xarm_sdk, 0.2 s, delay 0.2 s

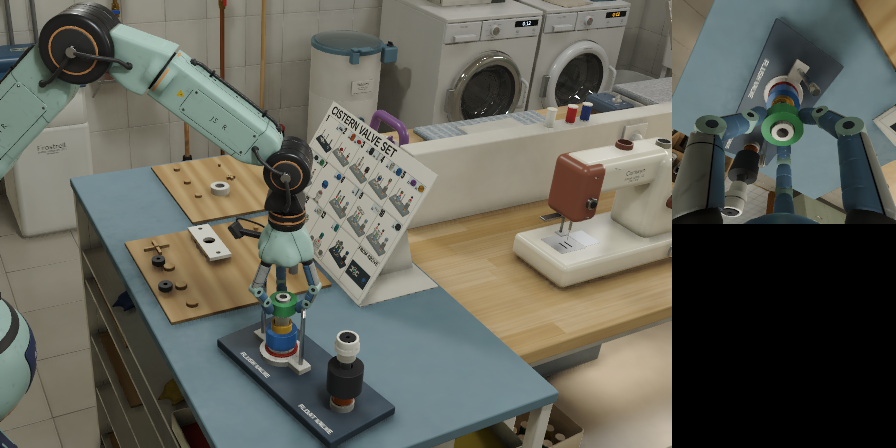R 483 -229 132, 0 0 -100, 96 27 0, 41, tips 0 -30 146, 23 14 146, -24 14 146. Base. Camera 50 -1270 902, 39 78 -48, 91 -41 6
arm.set_servo_cartesian([482.6, -229.2, 131.7, 179.9, 0.1, 105.5])
arm.set_gripper_position(243)
arm.move_thumb(0.0, -30.1, 146.0)
arm.move_index(23.1, 13.7, 146.2)
arm.move_middle(-24.3, 13.8, 146.4)
base.move(0.0, 0.0, 0.0)

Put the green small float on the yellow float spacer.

arm.set_servo_cartesian([482.6, -229.1, 112.0, 179.8, 0.1, 105.5])
arm.set_gripper_position(154)
arm.move_thumb(0.0, -17.7, 142.0)
arm.move_index(7.4, 6.0, 140.0)
arm.move_middle(-6.5, 3.7, 138.6)
base.move(0.0, 0.1, 0.0)
